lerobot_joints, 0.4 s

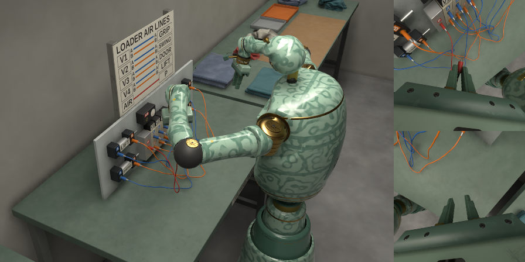R joints 65 75 -47 123 128 -114 37, 402 -334 223, 15 14 -98, 71 -71 0, 26. L joints 113 62 -92 122 129 -94 36, 428 218 275, 19 -24 -95, -79 -61 0, 11. Torso joints 356. Base. Camera -256 1420 1234, 36 -74 -57, -89 -45 1
{"right_j1.pos": 65.1, "right_j2.pos": 75.4, "right_j3.pos": -46.8, "right_j4.pos": 122.9, "right_j5.pos": 128.4, "right_j6.pos": -114.2, "right_j7.pos": 37.3, "right_grip.pos": 23, "left_j1.pos": 112.9, "left_j2.pos": 61.9, "left_j3.pos": -92.3, "left_j4.pos": 121.8, "left_j5.pos": 129.2, "left_j6.pos": -94.2, "left_j7.pos": 36.4, "left_grip.pos": 10, "t1.pos": 356.2, "forward.pos": 0.0, "left.pos": 0.0, "turn_left.pos": 0.0}

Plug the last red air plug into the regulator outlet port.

{"right_j1.pos": 64.7, "right_j2.pos": 75.3, "right_j3.pos": -46.8, "right_j4.pos": 122.8, "right_j5.pos": 127.9, "right_j6.pos": -113.8, "right_j7.pos": 36.9, "right_grip.pos": 23, "left_j1.pos": 116.3, "left_j2.pos": 57.9, "left_j3.pos": -96.3, "left_j4.pos": 123.8, "left_j5.pos": 110.9, "left_j6.pos": -87.3, "left_j7.pos": 71.1, "left_grip.pos": 6, "t1.pos": 358.3, "forward.pos": 0.0, "left.pos": 0.0, "turn_left.pos": 0.0}
